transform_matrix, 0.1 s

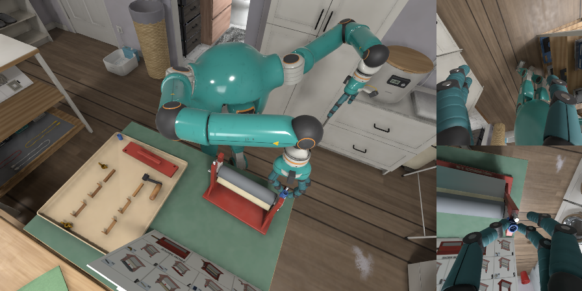R 542 -11 224, 13 7 -99, 53 84 13, 19, tips 0 -8 145, 12 37 147, -12 20 149. L 240 420 182, 0 0 -100, 42 -91 0, 126, tips 0 75 145, 12 -74 147, -12 -74 147. Base. Camera 725 -290 782, -55 19 -81, 27 96 5
right matrix: -0.838 0.530 0.127 0.542 0.541 0.838 0.068 -0.011 -0.070 0.125 -0.990 0.224; gripper: 0.019; thumb: 0.000 -0.008 0.145; index: 0.012 0.037 0.147; middle: -0.012 0.020 0.149
left matrix: 0.906 0.424 0.001 0.240 0.424 -0.906 -0.002 0.420 0.000 0.002 -1.000 0.182; gripper: 0.126; thumb: 0.000 0.075 0.145; index: 0.012 -0.074 0.147; middle: -0.012 -0.074 0.147
base: 0.000 0.000 0.000

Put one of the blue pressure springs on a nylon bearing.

right matrix: -0.838 0.531 0.127 0.542 0.541 0.838 0.068 -0.011 -0.070 0.125 -0.990 0.223; gripper: 0.004; thumb: 0.000 -0.003 0.142; index: 0.012 0.038 0.147; middle: -0.012 0.012 0.147
left matrix: 0.906 0.424 0.000 0.240 0.424 -0.906 -0.002 0.420 -0.001 0.002 -1.000 0.182
